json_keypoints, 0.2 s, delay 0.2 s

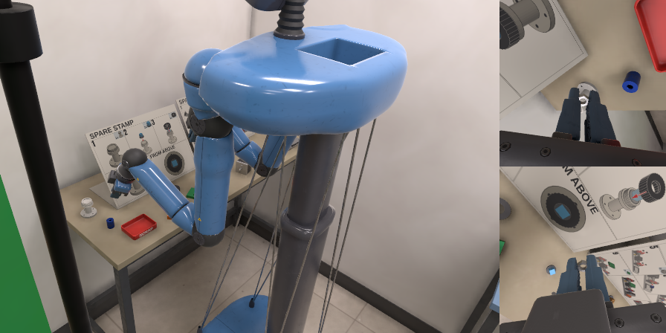R 517 -124 1041, 45 -9 -89, 80 -40 44, 12. L 497 258 965, 56 4 -83, -64 65 -40, 12. Base. Camera -511 822 1782, 51 -68 -53, -76 -64 8
{"right": {"points": [462.8, -114.0, 1147.9, 503.9, -117.9, 1034.1, 529.7, -130.7, 1048.4]}, "left": {"points": [430.0, 254.1, 1064.9, 486.4, 268.8, 958.7, 507.1, 247.9, 971.7]}, "base": [0.0, 0.0, 0.000]}

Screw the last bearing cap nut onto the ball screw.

{"right": {"points": [463.0, -113.5, 1147.4, 509.0, -119.9, 1036.3, 525.1, -127.9, 1045.3]}, "left": {"points": [444.4, 147.8, 1072.0, 517.4, 154.0, 976.4, 531.9, 149.3, 989.3]}, "base": [0.0, -0.1, 0.000]}
